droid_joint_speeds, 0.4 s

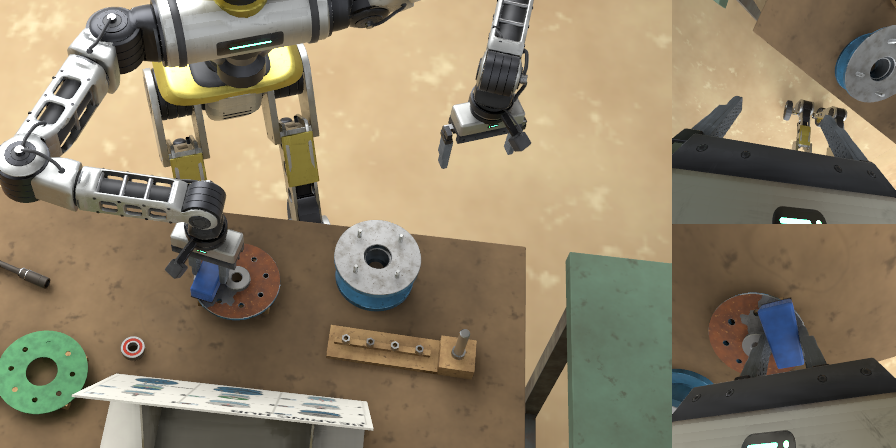R joints 91 42 -90 108 -89 90 -80, 420 -150 853, 0 1 -100, -56 -83 -1, 39. L joints -22 126 31 106 123 -85 30, 390 327 999, 0 0 -100, 0 -100 0, 110. Torso joints 303. Base. Camera 1332 -287 2466, -50 20 -84, 28 96 6

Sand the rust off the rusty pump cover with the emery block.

[-0.01, -0.08, 0.01, 0.25, 0.01, 0.01, 0.58, 0.74, 0.00, 0.00, 0.00, 0.00, 0.00, 0.00, 0.00, 0.00, 0.000, 0.000, 0.000, 0.000]
